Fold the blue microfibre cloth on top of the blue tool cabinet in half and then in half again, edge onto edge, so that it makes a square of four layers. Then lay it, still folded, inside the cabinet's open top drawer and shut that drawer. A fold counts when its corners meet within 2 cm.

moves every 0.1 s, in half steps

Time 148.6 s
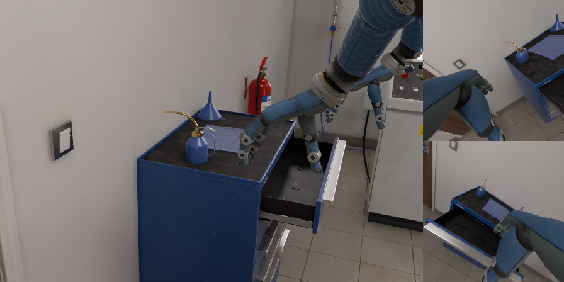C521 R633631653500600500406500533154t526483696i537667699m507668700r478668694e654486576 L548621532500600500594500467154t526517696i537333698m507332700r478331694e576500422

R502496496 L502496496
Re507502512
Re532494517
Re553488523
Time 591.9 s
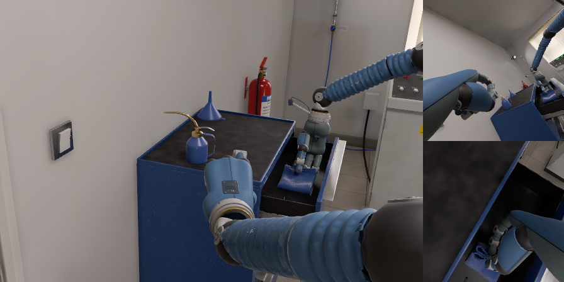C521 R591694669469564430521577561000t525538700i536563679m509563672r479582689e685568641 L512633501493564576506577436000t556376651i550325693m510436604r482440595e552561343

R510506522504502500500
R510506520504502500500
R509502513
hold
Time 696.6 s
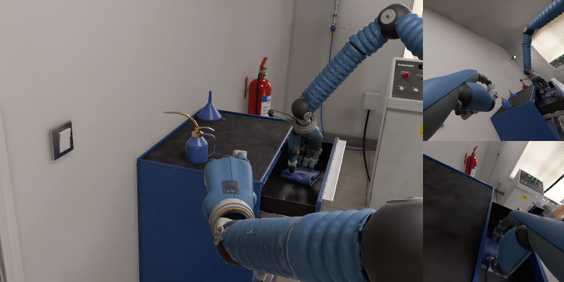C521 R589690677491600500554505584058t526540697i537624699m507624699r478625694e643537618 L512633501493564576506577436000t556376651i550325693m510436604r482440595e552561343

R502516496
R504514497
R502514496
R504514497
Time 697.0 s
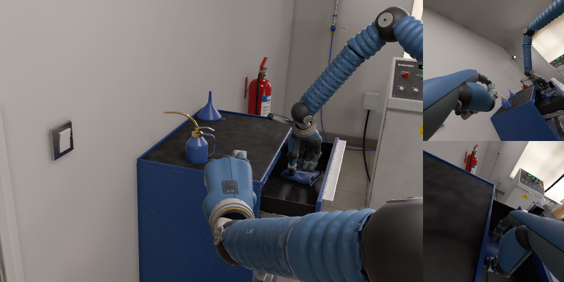C521 R589694677491600500554505584058t526540697i537624699m507624699r478625694e642539618 L512633501493564576506577436000t556376651i550325693m510436604r482440595e552561343

hold
hold
hold
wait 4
R500496496
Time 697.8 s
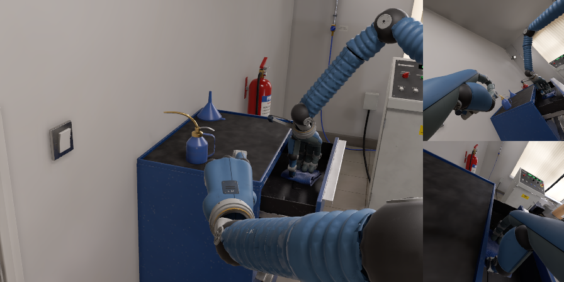C521 R589695677491600500554505584058t526540697i537624699m507624699r478625694e641540618 L512633501493564576506577436000t556376651i550325693m510436604r482440595e552561343

hold
hold
Rt499502501
hold
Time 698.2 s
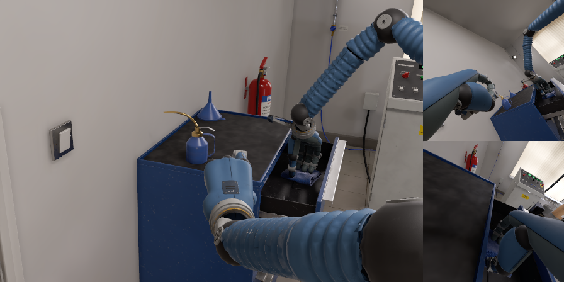C521 R589695677491600500554505584057t526541698i537624699m507624699r478625694e641540618 L512633501493564576506577436000t556376651i550325693m510436604r482440595e552561343

Rt499503501
Rt500504500
Rt500505500
Rt501505500
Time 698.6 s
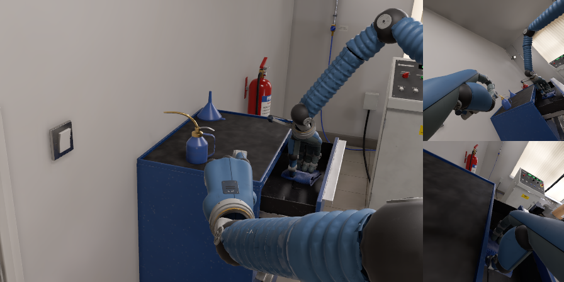C521 R589695677491600500554505584052t525546698i537624699m507624699r478625694e641540618 L512633501493564576506577436000t556376651i550325693m510436604r482440595e552561343

Rt501505500
Rt501506500
Rt501506500
Rt501506499
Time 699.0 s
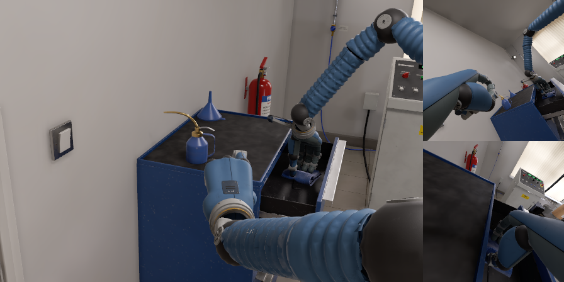C521 R589695677491600500554505584046t527553698i537624699m507624699r478625694e641540618 L512633501493564576506577436000t556376651i550325693m510436604r482440595e552561343

Rt501507499
Rt501507499
Rt501506499
Rt501507499
